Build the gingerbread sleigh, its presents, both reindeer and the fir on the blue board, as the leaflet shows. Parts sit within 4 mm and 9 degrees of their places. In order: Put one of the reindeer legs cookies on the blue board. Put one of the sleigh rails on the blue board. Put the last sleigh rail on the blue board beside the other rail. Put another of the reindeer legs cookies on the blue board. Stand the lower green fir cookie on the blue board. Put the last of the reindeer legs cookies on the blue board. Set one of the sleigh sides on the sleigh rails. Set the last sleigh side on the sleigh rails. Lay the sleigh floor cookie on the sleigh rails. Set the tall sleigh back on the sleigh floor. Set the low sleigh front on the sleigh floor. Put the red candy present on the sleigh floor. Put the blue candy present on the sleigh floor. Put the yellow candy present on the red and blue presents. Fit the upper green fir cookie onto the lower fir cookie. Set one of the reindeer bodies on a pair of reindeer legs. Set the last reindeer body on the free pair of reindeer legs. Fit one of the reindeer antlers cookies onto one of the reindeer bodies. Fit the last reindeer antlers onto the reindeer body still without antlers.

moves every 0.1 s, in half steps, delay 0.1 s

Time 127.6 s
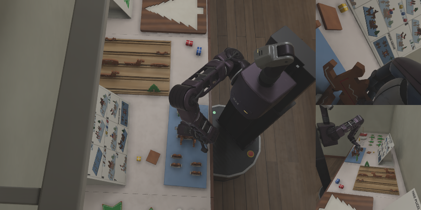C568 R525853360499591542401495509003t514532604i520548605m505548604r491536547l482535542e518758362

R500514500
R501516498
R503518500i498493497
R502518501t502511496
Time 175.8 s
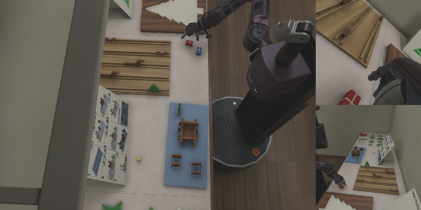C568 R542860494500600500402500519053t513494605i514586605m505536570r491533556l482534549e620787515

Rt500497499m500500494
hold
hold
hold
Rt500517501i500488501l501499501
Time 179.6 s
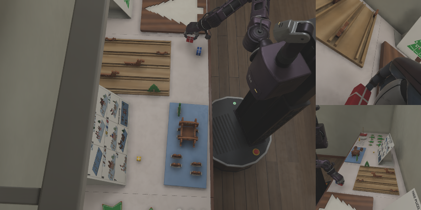C568 R542858493500600501404499527020t513517605i512562605m505537555r492533550l482533545e620788515

Rt500506499i501494499m500501499r500501499
Rt500505499i500495499m500500501r500502500
R492498485t500506499m500500502l500500501
R475494462500498500500t500510498i501490498
R459492435t501515497i502485497m500500499l500501500e434520512
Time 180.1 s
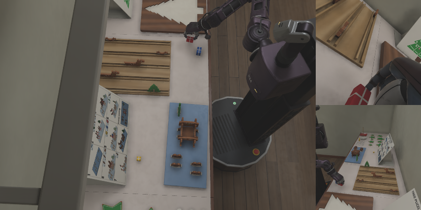C568 R541858493500600501404499527021t513516604i512562605m505537555r492535549l482534544e620788515

R449488416500496500500t501517496i502483496m500500498r500501499l500501499
R445484405t501517496r500501498l500501498e373490509
R448480401500496500500i502484496e355470499
R452480400497496500500t501515497i502485497m500501499e356472483
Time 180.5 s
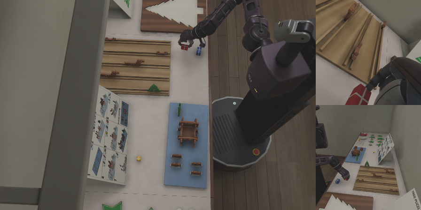C568 R532856477499600501403499525020t513517604i512562605m505537554r492536548l482535544e600790517

R456480395497496500500t501514497i502486497
R461480392500496500500
R464476392500496500500t501513497i502487497
R471478390500496500500t501513498
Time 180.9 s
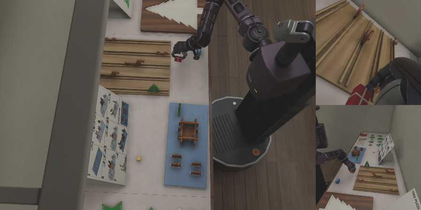C568 R523852457499600500402499522021t513517604i512562605m505538553r492536547l482535543e571786511

R477476390497496500500
R483476392499496502500t501515497i501486497e382422392
R486474395502496501500e394408378
R491476394502496501500e416422374
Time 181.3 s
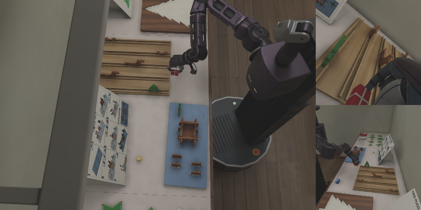C568 R518847434499600498402500519021t512516604i513561605m505538553r492536547l482535543e546779494

R498480390498496499500t501514497i502487497e436434367
R502480391498494499500t501513498i502488498e454430361
R507482392t501512498e469432359
R512482391499496502500i501489498e484444364
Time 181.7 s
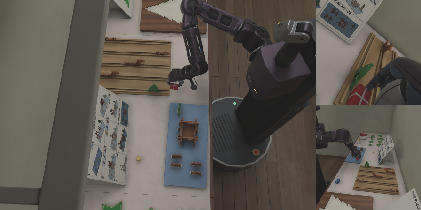C568 R516843412499600499401499517021t513516604i512562605m505538553r492536547l482535543e531763466

R518482391499496502500e497456373
R524482393500494500500t501511498i501489498e509464380
R527486396t501510498i502490498e516468384
R530488396499496502500e518484394
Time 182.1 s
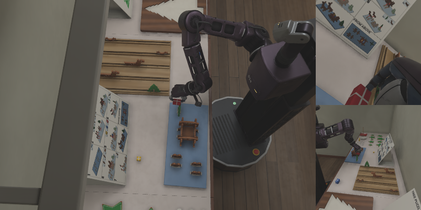C568 R519840390499600499401499514021t513516604i512562605m505538553r492536547l482535543e530753439

R534494394499496502500e518502404
R538502395497496500500t501512498i501489498e519516408
R540514399498496499500t501516497i501485497e513536416
R537526418t502517496i502484496e501562435
